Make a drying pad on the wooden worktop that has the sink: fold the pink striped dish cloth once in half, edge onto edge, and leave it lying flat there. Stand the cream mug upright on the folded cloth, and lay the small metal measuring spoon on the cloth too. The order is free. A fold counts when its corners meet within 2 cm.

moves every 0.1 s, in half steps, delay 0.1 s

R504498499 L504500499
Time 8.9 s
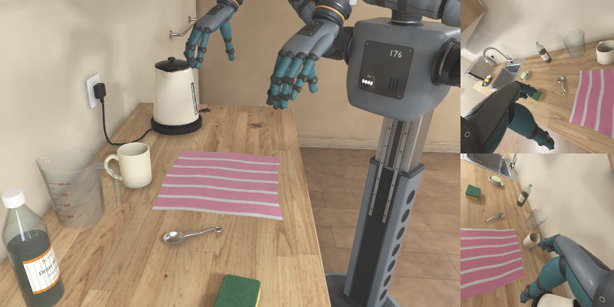C529 R490561487500600500423500437096t515488623i521606624m504606625r487607622l472604602e546515559 L530560416500600500577500564096t515512623i521394624m504394625r487393622l472396602e603522391

R504500501
R502506508500504498500
R502516520501510494500e495512507
R502528530500516492500e493524516
R502540538501522487500e492532520
R505552544501526485500e490538521
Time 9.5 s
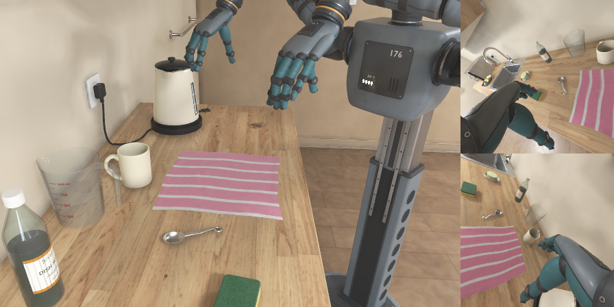C529 R490564490503600500420503441096t515488623i521606624m504606625r487607622l472604602e546518561 L530560416500600500577500564096t515512623i521394624m504394625r487393622l472396602e603522391

R508564545503530483500e488548523
R513574542504532481500e482556520
R518580535506534478500e477564517
R523582524506532480500e474568512
R525584513509532484500e468572505
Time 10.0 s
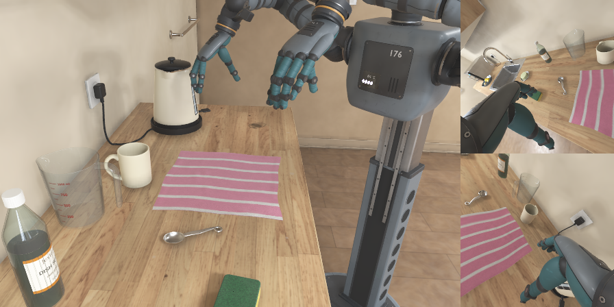C529 R493583502521598498407520468096t515488623i521606624m504606625r487607622l472604602e543531567 L530560416500600500577500564096t515512623i521394624m504394625r487393622l472396602e603523391

R526580499510530488500e462574496
R528574486511526494500e458572486
R528564476510522498500e456564477
R524552468509520504500e455558469
R521540463510518510500e455554462
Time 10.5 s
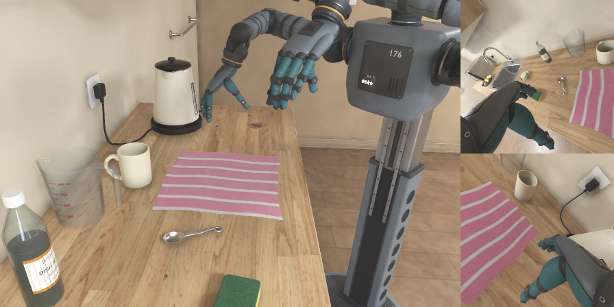C529 R499604501531595499405530495096t515488623i521606624m504606625r487607622l472604602e534549566 L530560416500600500577500564096t515512623i521394624m504394625r487393622l472396602e603523391

R516526462508514517500e456546458
R512516461506512519500e460530455 Le497500503
R508506461503510522500e463520453
R506498462501508522500e466512456
R506496468500506520500e472506463
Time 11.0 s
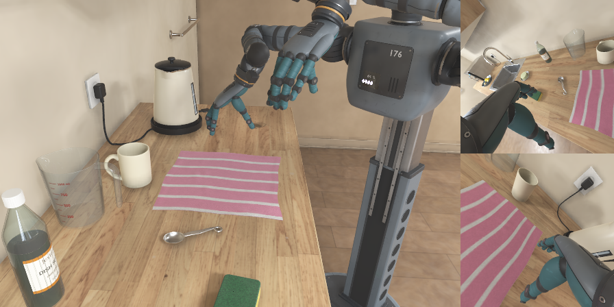C529 R502611490516599502402516509096t515488623i521606624m504606625r487607622l472604602e523560555 L530560416500600500577500564096t515512623i521394624m504394625r487393622l472396602e603522391

R503494475498504519500e479502470
R504492481497504515500
R504494489498502509500
R503496495501500504500
R503498497500500502500
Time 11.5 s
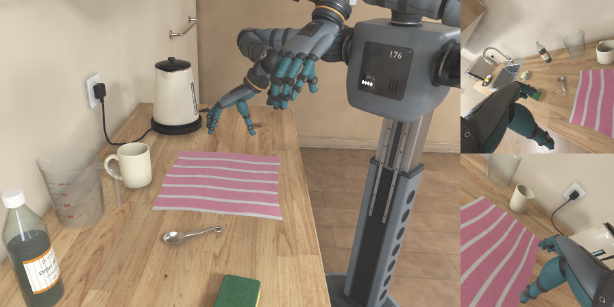C529 R502610484501600500401501514096t515488623i521606624m504606625r487607622l472604602e518561548 L530560416500600500577500564096t515512623i521394624m504394625r487393622l472396602e603523392

hold
hold
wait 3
R506498501
hold
hold
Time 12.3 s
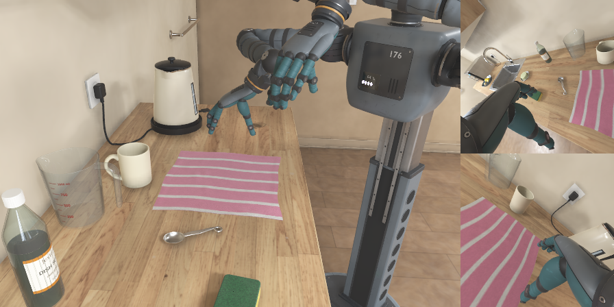C529 R502610484500600500401500513096t515488623i521606624m504606625r487607622l472604602e518561547 L530560416500600500577500564096t515512623i521394624m504394625r487393622l472396602e603523392

hold
R502502500t500505501i500495501m500495500r500495500l500497502 L491516504500508500500t500495501i500505501m500505500r500505500l500503502
R502508500t500510501i500490501m500489500r500489500l500492504 L477536509500518500500t500490501i500510501m500511500r500511500l500508504
R502512500t500511501i500488501m500488500r500488500l500491504 L466554511500526500500t500489501i500512501m500512500r500512500l500509504
R502512500t500512500i500488500m500488500r500488500l501492504 L458564513500530502500t500488500i500512500m500512500r500512500l501508504
R504512499t500512500i500489500m500488500r500488500l501494503 L452570514500534502500t500488500i500511500m500512500r500512500l501506503
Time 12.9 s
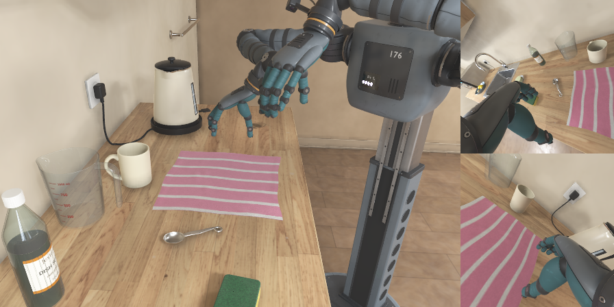C529 R502612484500600500401500514084t515497624i521596626m504597625r488597622l472597606e518561547 L525567418501600500584500554084t515503624i521404626m504404625r487403622l472403606e600527391

R504512501t500512500i500489500m500488500r500488500l500491503 L450574517500536502500t500488500i500511500m500512500r500512500l500509503
R504512501t500502500i500500499m500499500r500494500l500492502 L448576517500536502500t500495500i500501500m500501500r500506500l500508502
R502512500t500512500i500495500m500498500r500495500l500493500 L448576517500536502500t501482499i500508500m500504500r500505500l500508500
R502510500t500501500i500498500m500497500r500498500l500503499 L448578517500538500500t500497500i500504500m500504500r500503500l500499499
R504510499t500504500i500494500r500497500l500502498 L448576515500538502500t500498500m500505500r500503500
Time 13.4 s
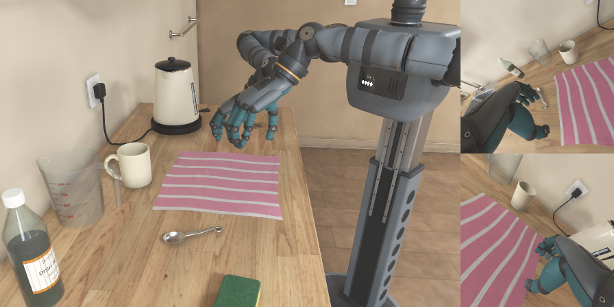C529 R502615484500600500401500514060t515510625i521585625m504586625r488583622l473584611e518562547 L510588422500600500597500523057t515487624i521416626m504415625r488417622l473416611e592540392

R504510499i500499500m500499500l500498499 L456566513500536502500t500497500i500504500l499501499
R504508499t501517497i500492499m500497499 L466558511500534502500t500502500i500501500m500502500l499502500
R504508501t500501500i500499500m500498500l499499500 L471554510500528502500m500501500l500503500
R502508502t500508499i500495500m500496500l499500500 L475554507500518502500i500498500
R502506500t499492501i500503500m500499500 L483554506500508502500
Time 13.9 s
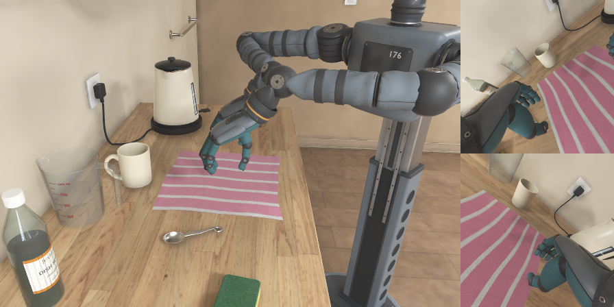C529 R502618484500600500401500513041t516522623i521576625m504580625r488580622l473582609e518563547 L498606426500600500600500490048t515484624i521422626m504420625r488420622l472417609e584554397

R502504500i500502500l500499500 L489554504
R504504499 L497544503
R504504499 L502532502
R504502499 L504516499
hold
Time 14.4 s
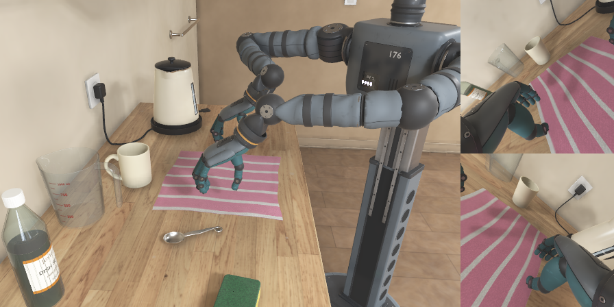C529 R502620484500600500401500514049t515515624i521579625m504579625r488580622l472582609e518564547 L494619427500600500599500487050t515486624i521421626m504420625r488420622l473418609e581562401

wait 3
L504498501
L506498501
L508496500
hold
hold
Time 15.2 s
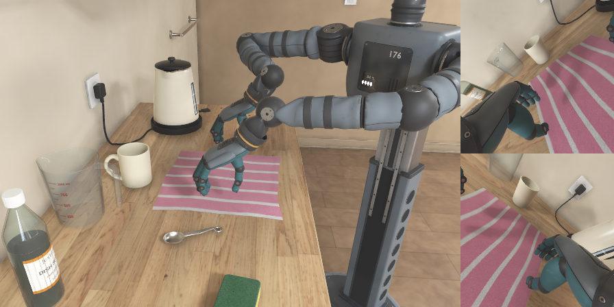C529 R502620484500600500401500514049t514515624i521579625m504579625r488580622l472582609e518564547 L494620427500600500599500487050t515486624i521421626m504420625r488420622l473418609e582562400

hold
R503516503 L502518502
R501532506 L498534502
R501540506 L498540502498502500500
R501538504 L500538502
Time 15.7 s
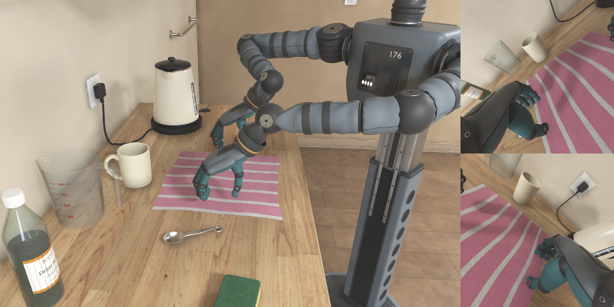C529 R502625484500600500401500513049t515515624i521579625m504579625r488580622l472582609e518565547 L494624427500600500599500487051t515486624i521421626m504420625r488420622l473418609e581564402

R502530502 L502532502500500500500
R504522501 L504524501
hold
R504506501t501500500
L504506499
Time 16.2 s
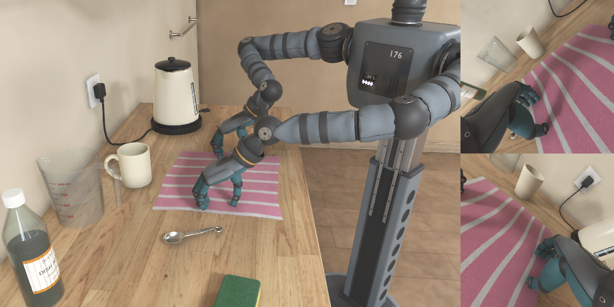C529 R502630485500600500401500514049t514515624i521579625m504579625r488580622l472582609e519567547 L494630427499600500599500486050t515486624i521421626m504420625r488420622l473418609e580568404

Rm500500501
Rt501503501i500498501m500498501r500497500l500497500 Lt500497500i500503500m500503500r500503500l500502500
Rt501505500i500495500m500496500r500495500l500495500 Lt500495500i500505500m500505500r500505500l500504500
Rm500495500r500495500l500495500 Li500505500r500505500
Ri500495500m500495500r500495500l500495500 Lt500495500i500506500m500505500r500505500l500504500
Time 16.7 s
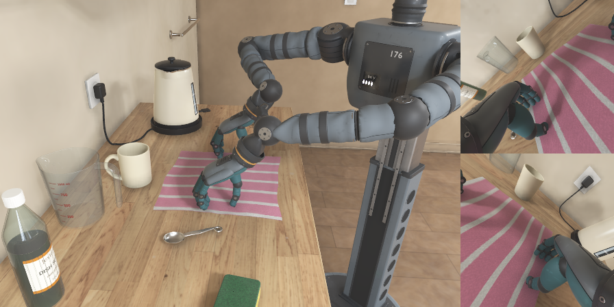C529 R501630485499600500401500514046t514515625i521577625m504577625r488577622l472578609e519567547 L493630427499600500599501486046t515484624i521423626m504424625r488423622l473421609e580568404

Rt500505500i500495500m500495500r500495500l500495500 Lt500496500i500506500m500505500r500505500l500504500
Rm500495500r500495500l500495500 Lt500496500i500506500m500505500r500505500l500504500
Rt500504500i500495500m500495500r500495500l501495500 Lt500496500i500506500m500505500r500505500l500504500
Rt500505500i500495500m500495500r500495500l501495500 L506508499t500495500i500506500m500505500r500505500l500504500
Ri500495500m500495500r500495500l500495500 Lt500495500i500506500m500505500r500505500l500505500
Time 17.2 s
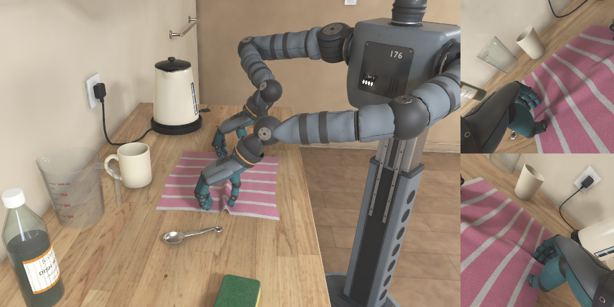C529 R501630485499600499401500514036t514519624i521571625m504569625r488569622l472571609e519567547 L493630427499600500599501486034t515480624i521430626m504431625r488431622l472427609e580568404

Rt501505500i500495500m500495500r500495500l500495500 Lt500495500i500507500m500505500r500505500l500505500
Rt501506500i500495500m500495500r500495500l500495500 Lt500495500i500507500m500505500r500505500l500505500
Ri500495500m500495500r500495500l500495500 Lt500494500i500507500m500505500r500505500l500505500
Rt500507500i500495500m500495500r500495500l500495500 Lt500494500i500507499m500505500r500505500l500506500
Rt500507500i500495500m500495500r500495500l500495500 Lt500494500i500508499m500505500r500505500l500506500
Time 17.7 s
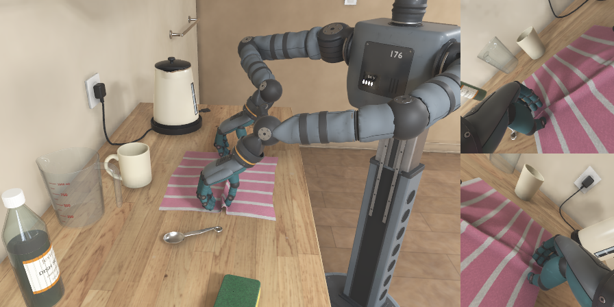C529 R501630485500600499401500513025t515523625i521564625m504562625r488561622l472563609e519567547 L493630427499600500599501486019t515473625i521438626m504439625r488439622l472435609e580568404

Rt500508500i500495500m500495500r500494500l500495500 Lt500494500i500507500m500505500r500505500l500506500
Rt500508499i500495500m500495500r500494500l500495500 Lt500494500i500505500m500505500r500505500l500506500
Rt500509499i500495500m500495500r500494500l500495500 L504508499t500493500i500506500m500505500r500505500l500506500
Rt501509499i500494500m500495500r500494500l500495500 Lt500493499i500507499m500505500r500505500l500506500
Ri500495500m500495500r500494500l500495500 Lt500492499i500507498m500505500r500506500l501506500
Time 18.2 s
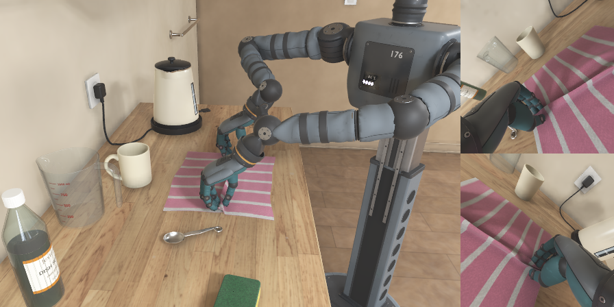C529 R501630485500600499401500513011t514530625i521558626m504555625r488553622l472556609e519567547 L493630427500600500599500486007t515467625i521446626m504446625r488446622l472443610e580568404

Rt500505500i500494500m500495500l501495500 Lt500491499m500505500r500506500l501506500
Rt500505500i500494499m500495500 Lm500505500
R506508501t500505500i500493499m500496500 Lt501489497i499504499m500503499
Rm500499500l500499500 Lt503472489i498514495m501507496
Rt502517494i499490496m500495497 Lt506459479i497522490m501511494
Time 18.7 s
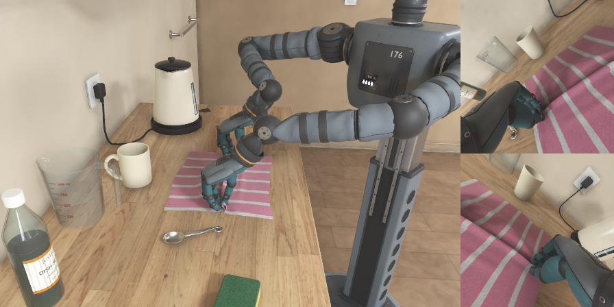C529 R501630485499600499401499514000t515536625i521551626m504549626r488547622l473549609e519567547 L493630428500600500599500486000t514465626i521449626m504451626r488453622l473451610e580568404

Rt504533485i498482492m501490495 Lt506456475i498525487m501513493
Rt506543476i497476488m501486493 Li498525487
hold
hold
hold
R506504501 L505504497
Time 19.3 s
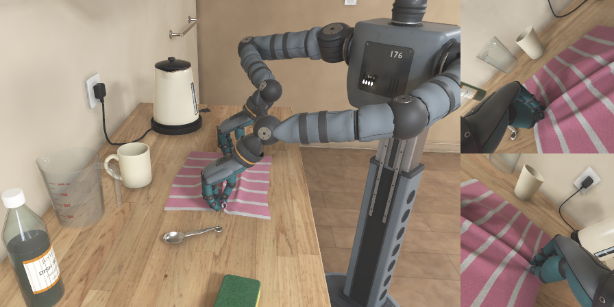C529 R501630485499600500401499514000t515537625i521549625m505548626r488547622l472549609e518567547 L493630428500600500599500486000t515462625i521449626m504452626r488453622l473451610e580568404

R506500501m500487492 L506500499
R504492501 L506492499
R505482503 L505482497
R504472501 L506472499t506457475
R506468501e498484500 L506466499
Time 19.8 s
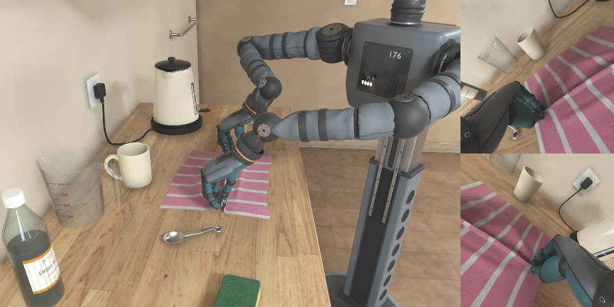C529 R501627485500600500401500513000t514538625i521549625m504548626r488547622l472549609e519567547 L493628427500600500599500486000t515462625i521449626m504452626r488453622l473451610e580567403

R504478501 L506478499
L504492499
hold
hold
hold
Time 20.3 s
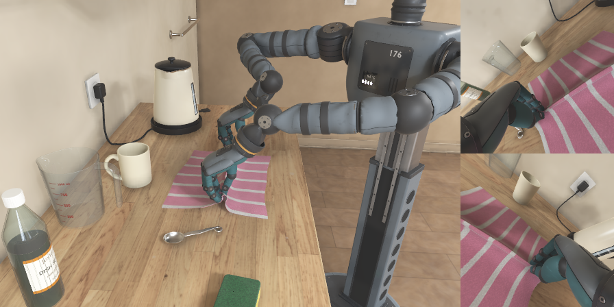C529 R501624485500600500401500514000t514538625i521549625m504548626r488547622l472549609e519564547 L493624427500600500599500486000t515462625i522449626m504452626r488453622l473451610e580564402

hold
L504504499
L504508499t504469485i498516493m500503497r499493501l498494501
L504508499t501498497i500491501m499484501r499484501l497482502
L504506499t500522500i500477500m500474501r500474500l499474501
L504504499t500528501i501474499m500470501r500475499l501475499
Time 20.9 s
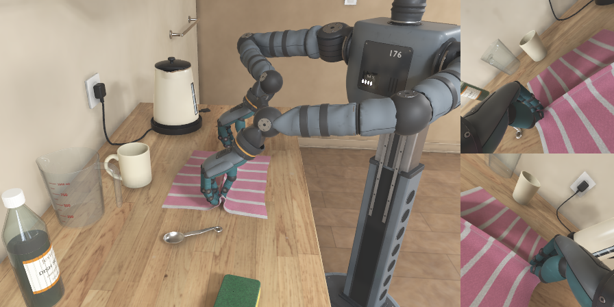C529 R501624485500600500401500514000t514538624i521549625m504548626r488547622l472549609e519564547 L493626427500600500599500486000t515459623i520444627m504445626r487443623l470440611e580565403

Lt499526501m501482499r501484499
Lt500510500m500492499r501491499l502492498
Lt500502499
Lr500498500
Ll500499500
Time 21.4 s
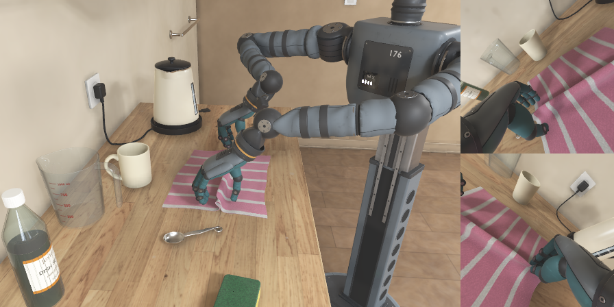C529 R501624485500600500401500514000t514538624i521549625m504548626r488547622l472549609e519564548 L493626427500600500599500486050t515486624i521420625m504421625r488420622l473419609e580565403

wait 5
L508480500
L512462499500500502500
L522468497500500510500
L534486497502500520500
L544496497503500526500
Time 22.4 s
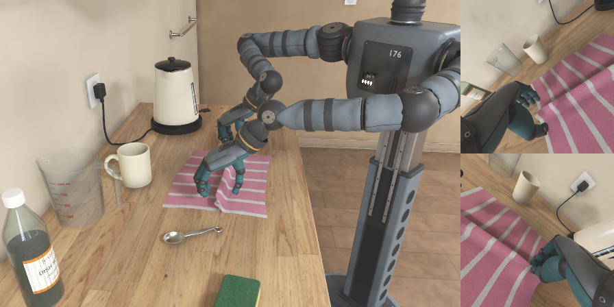C529 R501624485500600500401500513000t514538624i521549625m504548626r488547622l472549609e519564548 L495621427497600500599503486050t515486624i521420625m504421625r488420622l473418609e583562399

L549502498504500528500
L541506502505500523500
L531514502504500520500
L520526500
L512536499
